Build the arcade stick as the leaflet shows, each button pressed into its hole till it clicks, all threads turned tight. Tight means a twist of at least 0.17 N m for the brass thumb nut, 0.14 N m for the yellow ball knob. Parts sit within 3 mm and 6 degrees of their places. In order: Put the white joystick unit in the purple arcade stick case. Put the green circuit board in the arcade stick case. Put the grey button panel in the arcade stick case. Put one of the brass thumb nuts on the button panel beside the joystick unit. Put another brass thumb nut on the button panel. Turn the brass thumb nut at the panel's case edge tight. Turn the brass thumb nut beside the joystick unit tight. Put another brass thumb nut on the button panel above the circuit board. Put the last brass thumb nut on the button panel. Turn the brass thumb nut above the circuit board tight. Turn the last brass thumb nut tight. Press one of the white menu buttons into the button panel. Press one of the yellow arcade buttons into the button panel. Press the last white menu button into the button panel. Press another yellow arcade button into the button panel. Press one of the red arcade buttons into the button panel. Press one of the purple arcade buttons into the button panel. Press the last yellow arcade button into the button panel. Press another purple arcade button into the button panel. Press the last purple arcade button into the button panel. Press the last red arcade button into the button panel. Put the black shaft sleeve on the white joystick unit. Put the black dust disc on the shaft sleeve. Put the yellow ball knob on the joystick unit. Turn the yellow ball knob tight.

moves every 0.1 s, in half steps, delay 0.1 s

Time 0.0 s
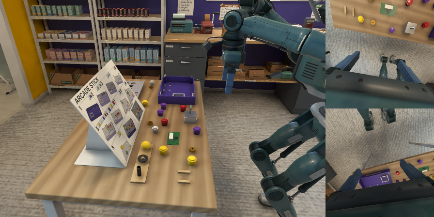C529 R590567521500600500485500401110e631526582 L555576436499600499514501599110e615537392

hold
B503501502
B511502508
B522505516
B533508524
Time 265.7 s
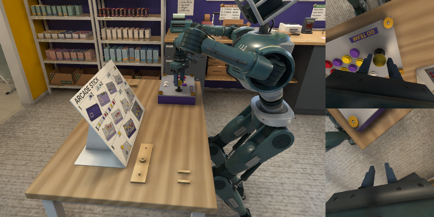C529 R550613621500600500412500547029e619570648 L521617535499600499455499411043e528542463

L500500500500392500500e513472510
L500498500500394500500
L499498502500394500500
L500500500500394500500
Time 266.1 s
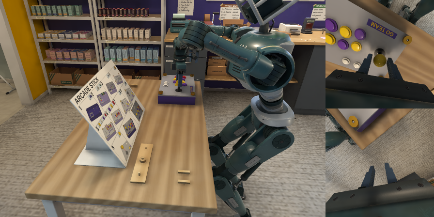C529 R550613621500600500412500547029e619570648 L520617535499600499533500406043e531537465

L500500500500424500500
L500500500500462500500
L500500500500486500500
hold
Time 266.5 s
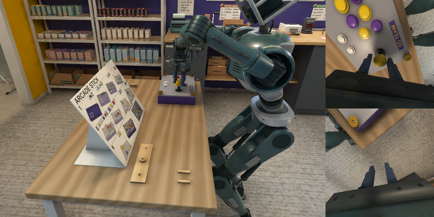C529 R550613621500600500412500547029e619570648 L520617535499600499571500430043e532534466

hold
L500500500500500500460
L500500500500500500460
L500500500500500500460
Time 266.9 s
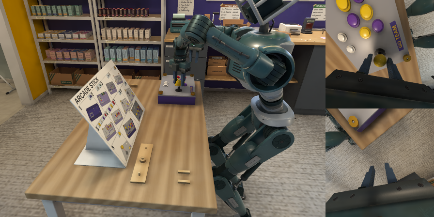C529 R550613621500600500412500547029e619570648 L520617535499600499573500431034e532534466

hold
L500500500500504500500
L500500500500536500500
L500500500500578500500
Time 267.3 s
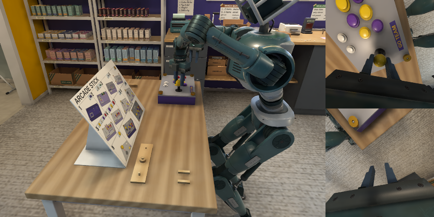C529 R550613621500600500412500547029e619570648 L521617535499600499565500424033e532535466

L500500500500602500500
L500500500500608500500
L500500500500610500500
L498500499500608500500
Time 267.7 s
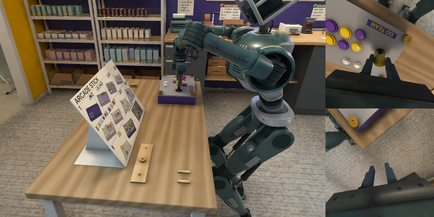C529 R550613621500600500412500547029e619570648 L521617535499600499492499400033e529541463

L498500499500608500500e492518494
L500502500500608500500
L500502500500608500500
L500502500500608500500
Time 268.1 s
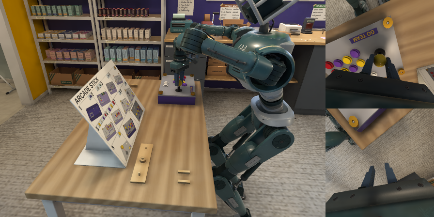C529 R550613621500600500412500547029e619570648 L521617535499600500423499436033e527545462

L500502500500608500500
L498502499499608502500
L498502499499608502500
L498502499500610500500
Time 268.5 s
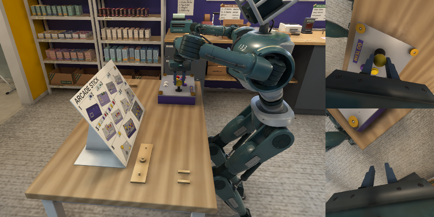C529 R550613621500600500412500547029e619570648 L521617535499600500401499511033e525550461

L498502499500610500500e497510500
L500502500499608502500
L499502502499608502500
L497502500500608500500
